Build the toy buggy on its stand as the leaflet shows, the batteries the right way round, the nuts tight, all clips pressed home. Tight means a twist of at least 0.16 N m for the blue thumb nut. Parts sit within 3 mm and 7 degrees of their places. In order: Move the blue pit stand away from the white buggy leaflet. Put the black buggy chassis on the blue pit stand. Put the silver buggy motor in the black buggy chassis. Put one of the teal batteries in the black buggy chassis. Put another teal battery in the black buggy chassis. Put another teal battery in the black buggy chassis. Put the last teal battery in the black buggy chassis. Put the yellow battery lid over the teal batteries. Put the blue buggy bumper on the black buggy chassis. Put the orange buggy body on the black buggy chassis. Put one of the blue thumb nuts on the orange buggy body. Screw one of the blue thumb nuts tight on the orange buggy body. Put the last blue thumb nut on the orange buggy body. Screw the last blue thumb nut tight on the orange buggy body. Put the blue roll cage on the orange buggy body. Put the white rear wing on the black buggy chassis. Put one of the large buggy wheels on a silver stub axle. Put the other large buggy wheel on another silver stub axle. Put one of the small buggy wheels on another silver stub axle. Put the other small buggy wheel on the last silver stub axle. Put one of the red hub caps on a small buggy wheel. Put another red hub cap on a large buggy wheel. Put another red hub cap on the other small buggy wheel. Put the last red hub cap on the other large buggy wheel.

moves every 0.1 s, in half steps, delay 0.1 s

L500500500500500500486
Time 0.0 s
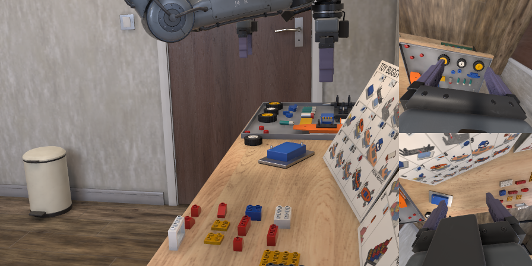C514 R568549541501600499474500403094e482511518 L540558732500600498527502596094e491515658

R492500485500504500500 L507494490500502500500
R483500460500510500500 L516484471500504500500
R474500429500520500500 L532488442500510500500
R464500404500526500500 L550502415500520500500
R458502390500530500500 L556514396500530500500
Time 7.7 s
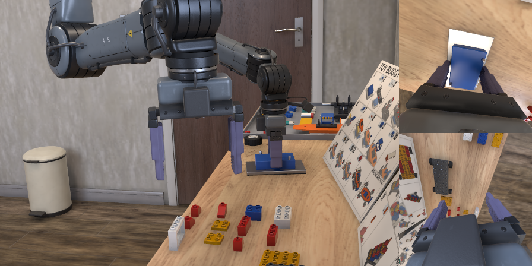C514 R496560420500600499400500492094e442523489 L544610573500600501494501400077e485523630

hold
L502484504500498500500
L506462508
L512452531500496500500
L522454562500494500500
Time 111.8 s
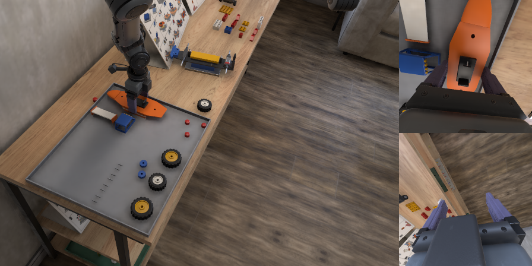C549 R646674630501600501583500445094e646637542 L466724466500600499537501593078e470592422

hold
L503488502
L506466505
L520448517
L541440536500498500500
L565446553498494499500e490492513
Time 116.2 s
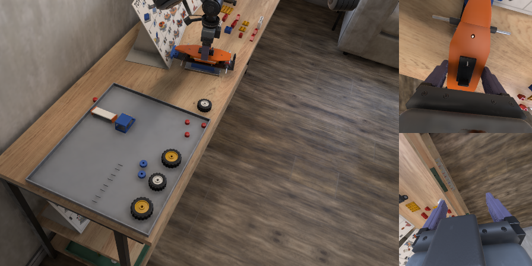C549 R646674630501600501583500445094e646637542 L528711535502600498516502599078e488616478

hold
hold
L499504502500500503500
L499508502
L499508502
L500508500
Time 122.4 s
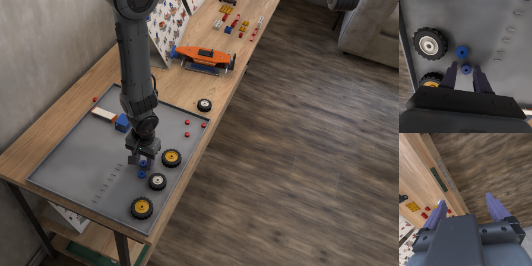C549 R646674630501600501583500445094e646637542 L481726401502600500407502538038e475580404

hold
hold
hold
hold
L498488503
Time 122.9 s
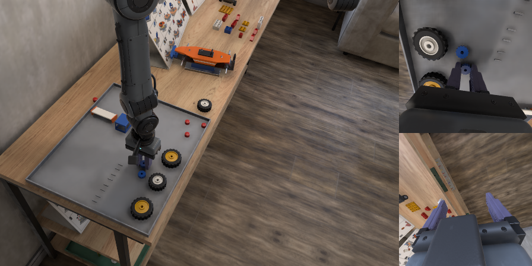C549 R646674630501600501583500445094e646637542 L481726401502600500407502537024e475580404

L496464509
L487448530500498500500
L478448563
L469458594500496500500
L467468615500492500500
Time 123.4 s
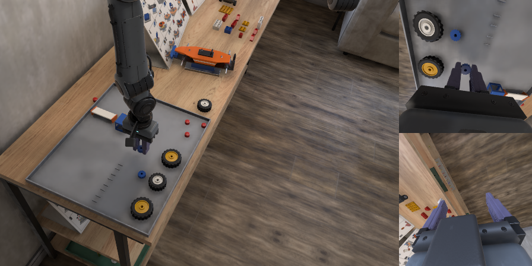C549 R646674630501600501583500445094e646637542 L477715412501600500407501536024e472570404

L471474626501490498500
L478478626501488498500
L487480625498486499500
L491480626500484500500e485532536
L499480629500482500500
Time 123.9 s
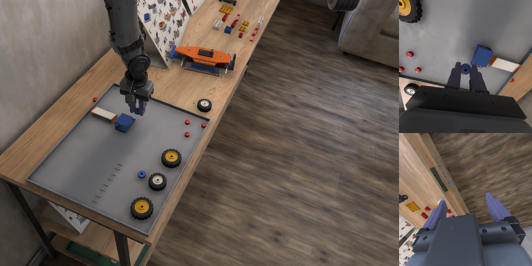C549 R646674630501600501583500445094e646637542 L471708450502600501403502523024e468573410

L509480629500480500500
L524484625500478500500
L534486625500478500500
L545488621500478500500
L555490616500476500500
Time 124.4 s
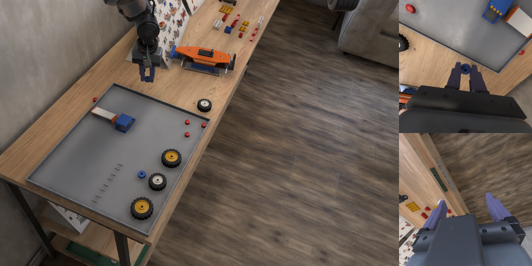C549 R646674630501600501583500445094e646637542 L478703485502600501400502503024e466587426

L568494606498476499500
L580496597498478499500
L591498588499478502500
L599500584499480502500e530556590
L607500577500482500500e536550592
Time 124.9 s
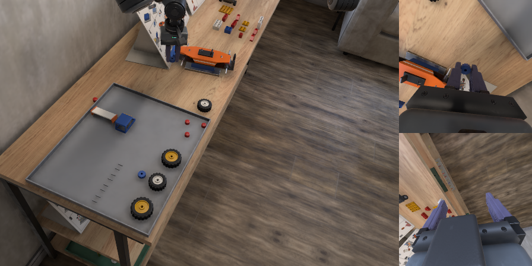C549 R646674630501600501583500445094e646637542 L499702510501600501401501483024e470602445

L610498570500482500500e543548587
L613498562500484500500e549542589
L617498557500488500500e543522602
L609502551500490500500e542510601
L596512542500492500500e550516580
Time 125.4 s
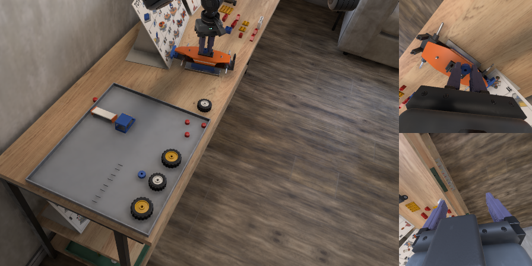C549 R646674630501600501583500445094e646637542 L533702530501600501405501468024e484613477

L577520527500494500500
L551522516
L524516508
L506508502
hold
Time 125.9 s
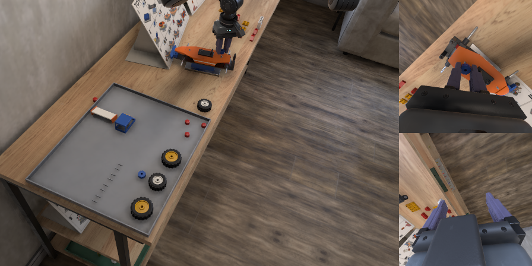C549 R646674630501600501583500445094e646637542 L546706534501600501406501466024e493617485

hold
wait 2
L504506495500498500500
L508510493
L506512495500498500500
L501510498
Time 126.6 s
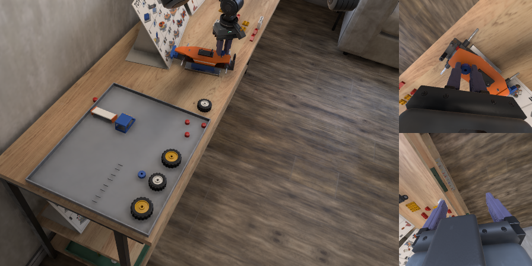C549 R646674630501600501583500445094e646637542 L546708533501600501406501465024e493618484

L499508502
L498508499
L501506498
hold
hold
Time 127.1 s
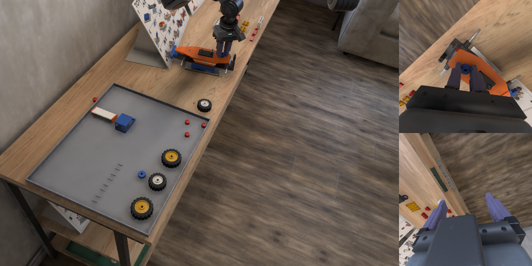C549 R646674630501600501583500445094e646637542 L546710533501600501407501464024e494618483

L501502498501546498500
L501502498501592498500
L501502498500606500500e485468536
L501502498500606500500
L501502498498606499500
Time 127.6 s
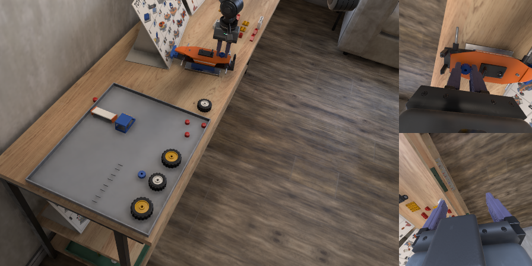C549 R646674630501600501583500445094e646637542 L546710532502600501408502538024e490612490

L501502498499606502500
L501502498500606500500e494466538
L501502498500606500500
L501502498500606500500
L501502498500606500500
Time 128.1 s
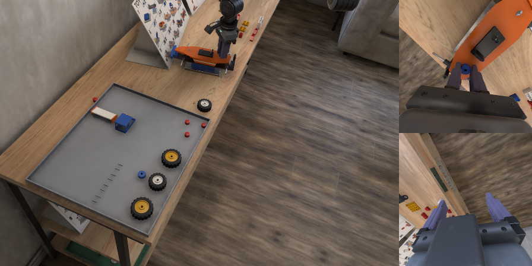C549 R646674630501600501583500445094e646637542 L545710532501600499475501597024e489605498

L503502500500606500500e507464540
L503502500500606500500
L501502498500606500500
L501502498500606500500
L501502498500606500500e509478524
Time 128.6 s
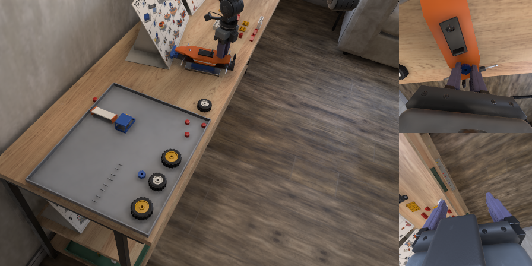C549 R646674630501600501583500445094e646637542 L544710533499600498577502564024e491593510

L501502498500606500500e504490511
L501502498500606500500e504496505
L501502498500606500500e500500500
L501502498500606500500e500504497
L501502498500606500500e498502496
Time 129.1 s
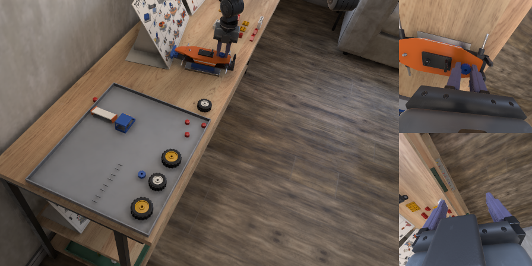C549 R646674630501600501583500445094e646637542 L544710535498600500597502477024e492592511

L501502498501606498500e498500499
L501502498501606498500e498504496
L501502498500606500500e498502499
L501502498500606500500e503500502
L501502498500606500500e500500500
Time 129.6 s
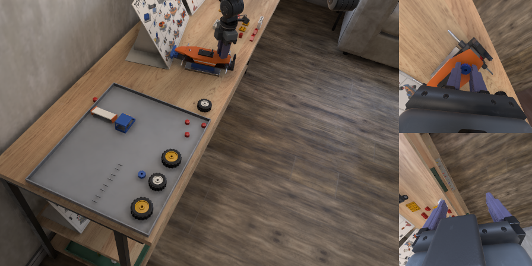C549 R646674630501600501583500445094e646637542 L546710535499600502521502402024e492591511

L501502498500606500500
L501502498500606500500e515476526
L501502498500600500500
L501502498500560500500
L501502498500520500500
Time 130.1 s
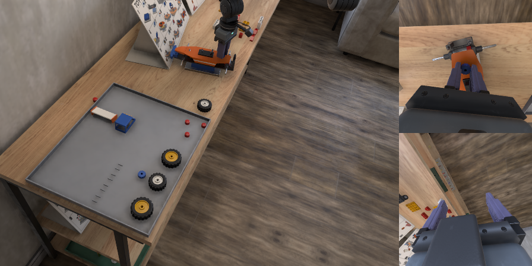C549 R646674630501600501583500445094e646637542 L546710534500600502440502420024e494587516

hold
hold
L501500498500500500500
hold
hold
hold
L501500498500500500500
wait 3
L501500498500500500515
L501500498500500500511
hold
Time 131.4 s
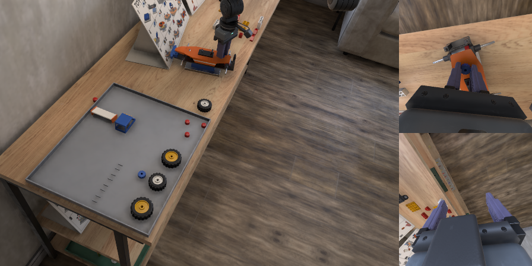C549 R646674630501600501583500445094e646637542 L546710534501600502436502423024e495586517

hold
L499500502500498500500
L499500502500468500500
L500502500500424500500
L500502500500400500500
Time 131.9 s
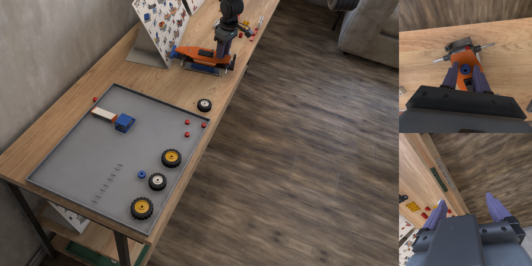C549 R646674630501600501583500445094e646637542 L546710534500600502451502413035e493589514

L500502500500394500500
L500500500500394500500
L500500500500396500500
L500500500500396500500
L500500500500394500500
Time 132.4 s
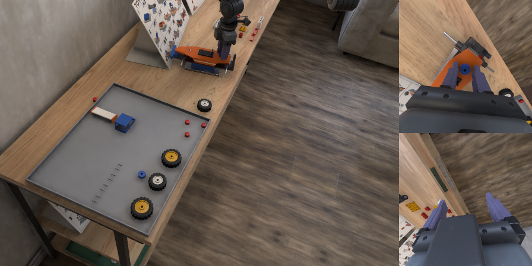C549 R646674630501600501583500445094e646637542 L545710535499600501549502413035e489599504

L500500500500394500500
L500500500500394500500
L500500500500394500500
L503500500499394502500
L500500500499394502500
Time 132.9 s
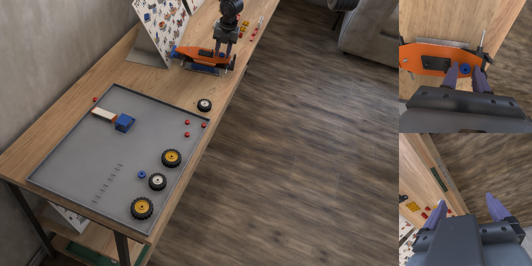C549 R646674630501600501583500445094e646637542 L544710534499600500599501487035e489607495

L500500500502394501500
L498502499502396501500
L500502500500394500500
L502500501500394500500
L502500501500394500500
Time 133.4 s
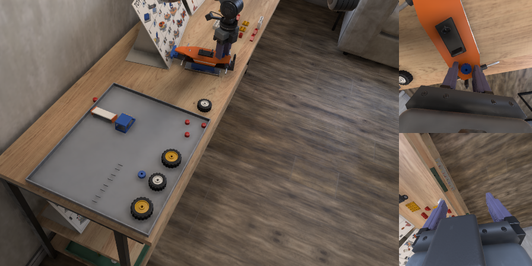C549 R646674630501600501583500445094e646637542 L544710533500600498562502578035e492616486

L500502500500396500500
L500502500500394500500
L500500500500394500500
L502500501500394500500
L502500501499396502500
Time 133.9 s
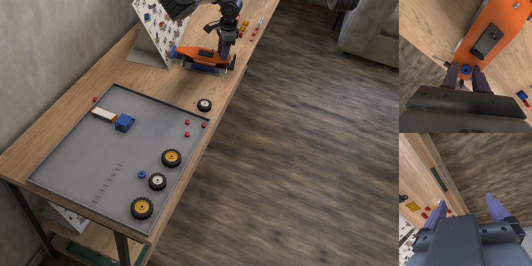C549 R646674630501600501583500445094e646637542 L545710532502600499456502590035e500625475

L500500500499396502500
L500500500500394500500
L500500500500394500500
L500500500500394500500
L500500500502394501500e539520472
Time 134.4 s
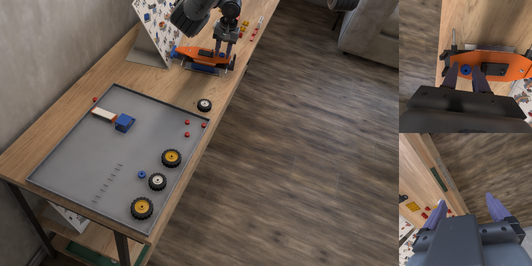C549 R646674630501600501583500445094e646637542 L546710533502600500400502509035e510632467

L500500500502424501500
L500498500500468500500
hold
hold
L500500500500500500484
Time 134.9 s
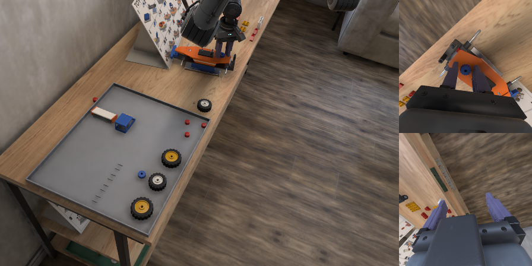C549 R646674630501600501583500445094e646637542 L547710533502600501407502464035e514634464

hold
hold
hold
hold
hold
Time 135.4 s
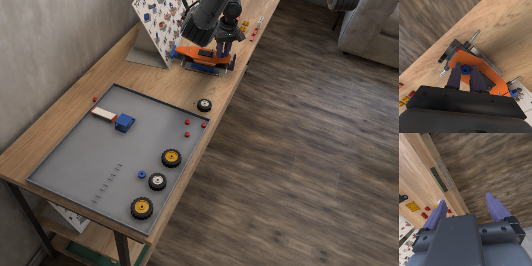C549 R646674630501600501583500445094e646637542 L547710533502600501407502464024e514634464

L500500500500502500500
L502500501500530500492
L502500501500572500500
L500500503500598500500
L500500503500606500500
L500500503500606500500
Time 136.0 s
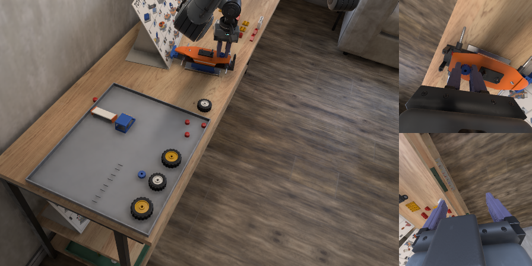C549 R646674630501600501583500445094e646637542 L546710532502600500402502521023e506630470

L500500503500606500500
L502500501501606498500
L502500501501606498500
L502500501500606500500
L502500501500606500500
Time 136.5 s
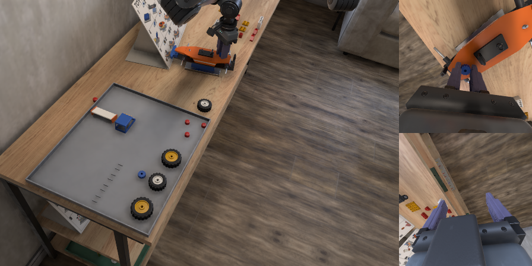C549 R646674630501600501583500445094e646637542 L545710532501600499457502590023e499624477

L502500501500606500500e475468534
L502502501500606500500
L500502500500606500500
L501502498500606500500
L501502498500606500500
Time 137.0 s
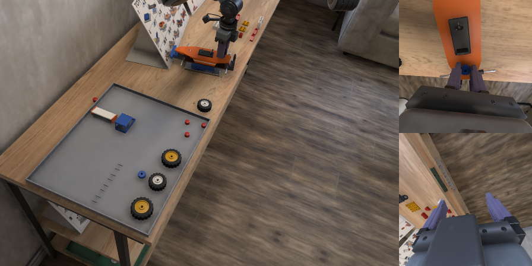C549 R646674630501600501583500445094e646637542 L543710533499600498564502577023e492614488

L501502498500606500500
L501502498500606500500
L500502497500606500500
L500502497500606500500
L500502497500606500500
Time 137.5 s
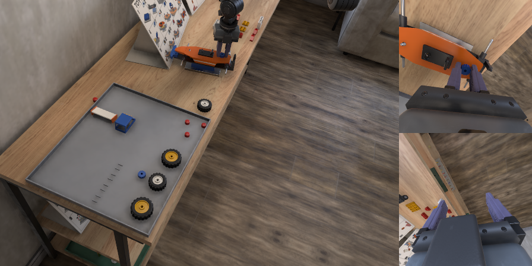C549 R646674630501600501583500445094e646637542 L544710535498600500599502485023e489606497

L500502497500604500500
L497502498500606500500
L497502498500606500500
L497502498499606502500
L497502498499606502500
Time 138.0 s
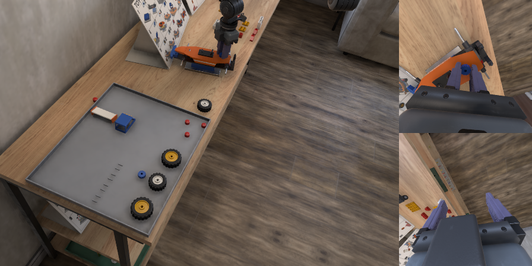C549 R647674630501600501583500445094e646637542 L546710535499600502538502408023e490596507

L496502499500606500500
L496502499500604500500
L497502500500604503500
L497502500500578503500
L497502500502534501500
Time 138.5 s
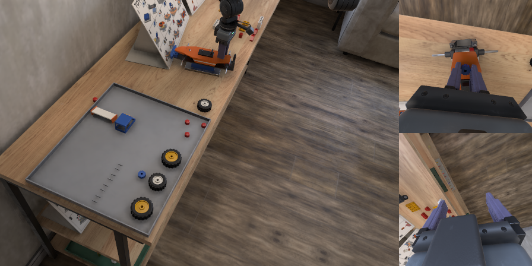C549 R646674630501600501583500445094e646637542 L547710534501600502449502414023e494588515

hold
hold
L498500499500500500500
hold
hold
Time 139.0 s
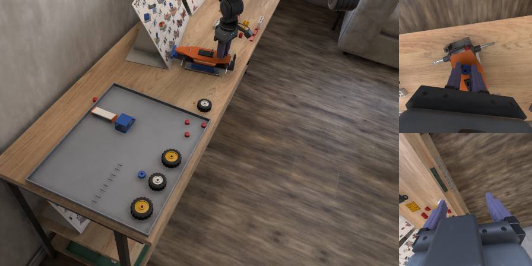C549 R647674630501600501583500445094e646637542 L547710534501600502436502423023e495586517

hold
L500500500500498500514
L500500500500498500511
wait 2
L502500501500494500500
L500500503500458500500
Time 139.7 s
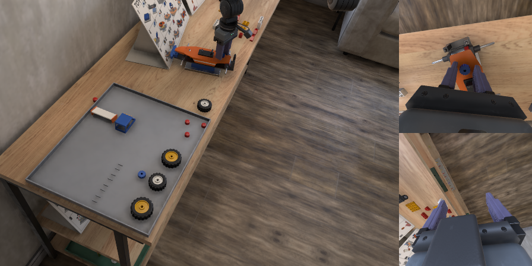C549 R646674630501600501583500445094e646637542 L546710534501600502437502422034e494586516

L498502503500416500500
L497502500500398500500
L500500500500394500500
L500500500500394500500
L500500500500394500500
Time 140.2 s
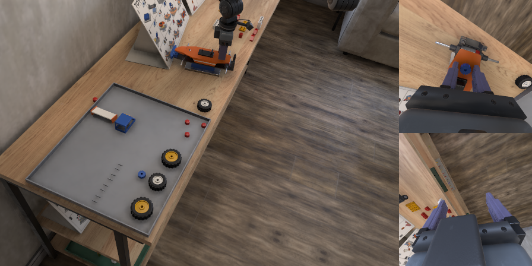C549 R646674630501600501583500445094e646637542 L545710535500600502516502401034e490596507

L500500500499394502500
L500502500499394502500
L500502500502396501500
L500500500502396501500
L500500500500394500500
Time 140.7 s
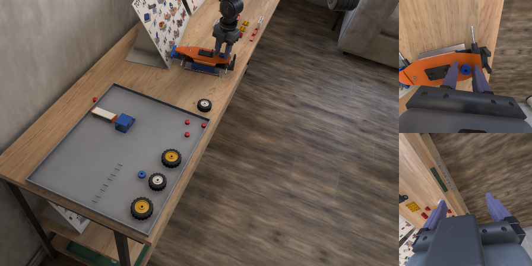C549 R646674630501600501583500445094e646637542 L544710535498600500593502463034e489606497

L500500500500394500500
L500500500500394500500
L500500500500394500500
L500500500500394500500
L500500500500394500500
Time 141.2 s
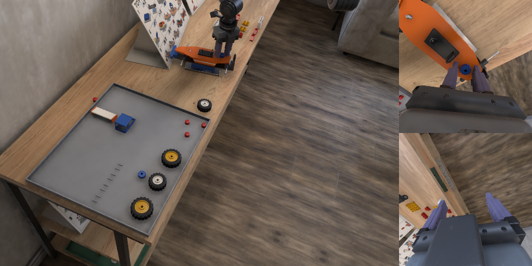C549 R646674630501600501583500445094e646637542 L543710533499600498580502560034e492615487

L500502500500394500500
L502502501500394500500
L501500498499394502500
L500500500499394502500
L502500501500396500500
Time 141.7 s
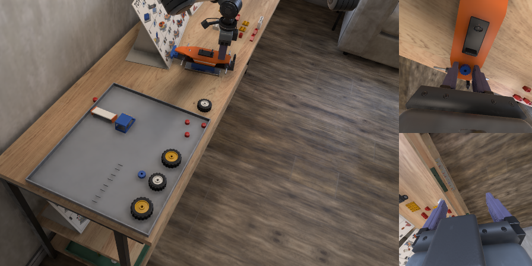C549 R646674630501600501583500445094e646637542 L544710532501600498489502599034e498623478

L502500501500396500500
L500500500502394501500
L500500500502394501500
L501500498500396500500
L500500500500396500500
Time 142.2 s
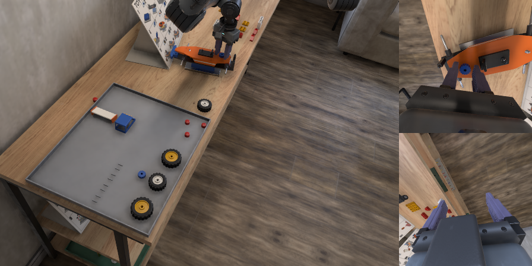C549 R646674630501600501583500445094e646637542 L546710532502600500409502542034e506630469

L502500501500394500500e540522473
L500502500500398500500
L500502500500436500500
L500500500500478500500
hold
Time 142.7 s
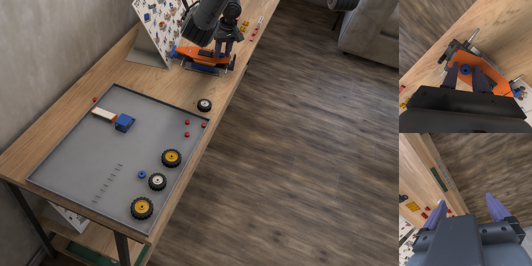C549 R647674630501600501583500445094e646637542 L546710533502600501407502464034e515634464

hold
L501500498500502500484
hold
L500500500500500500500
hold
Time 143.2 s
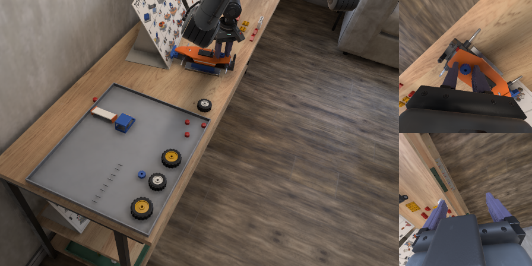C549 R646674630501600501583500445094e646637542 L546710533502600501407502464024e515634464

L500500500500504500500
L500500500500542500500
L500500500500584500492
L500500500500602500500
L500500500500604500500
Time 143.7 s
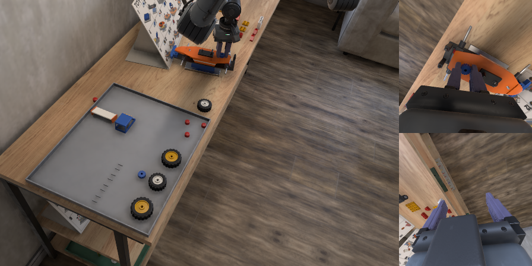C549 R646674630501600501583500445094e646637542 L546710533502600500400502507023e508631468

L497500500500604500500
L497500500500606500500
L497500500500606500500
L497500500500606500500
L499500502500606500500
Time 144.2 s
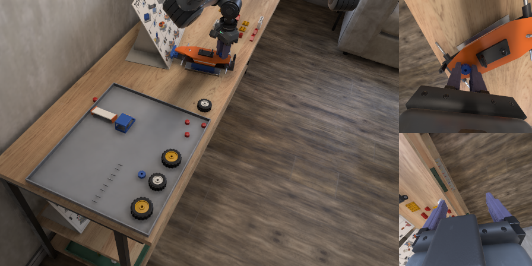C549 R647674630501600501583500445094e646637542 L545710532502600498454502589023e499624477

L499500502502606501500e472468534
L499500502502606501500
L499500502500606500500
L499500502500606500500
L498500503500604500500
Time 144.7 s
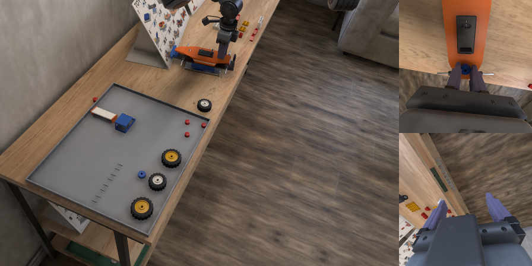C549 R646674630501600501583500445094e646637542 L544710533500600498553502585023e493616486

L498500503500604500500
L499502502502606501500
L499500502502606501500
L498500503500606500500
L498500503500606500500
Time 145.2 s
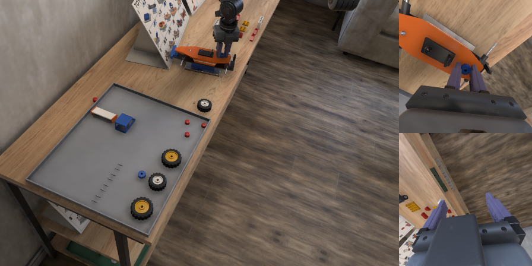C549 R646674630501600501583500445094e646637542 L544710534498600499600502499023e490607496

L499500504500606500500
L500500503500606500500
L500500503501604498500
L500502503501606498500
L500502503500606500500
